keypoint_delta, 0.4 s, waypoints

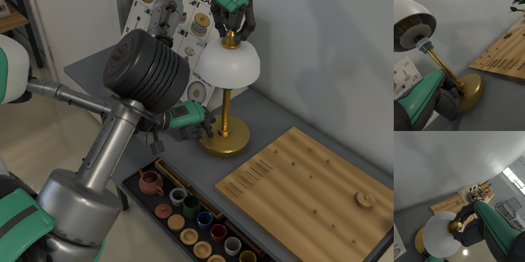R 76 458 753, 2 100 0, 93 -2 -37, 19, tips 15 30 124, 24 64 125, 6 64 125, -10 43 56, -22 41 51. L 36 747 736, 48 86 20, -79 52 -33, 0, tips 21 -44 80, 17 -51 125, 6 -44 75, -10 -40 66, -23 -39 60. Base. Camera 770, 1 71 71, 100 -1 0

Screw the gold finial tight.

R502498501514500495486501506t502510497i499494498m500495498r500500500l501499501 L503519503492503498493504498t501500500i501506497m500500499r500500501l500500500 B500500500
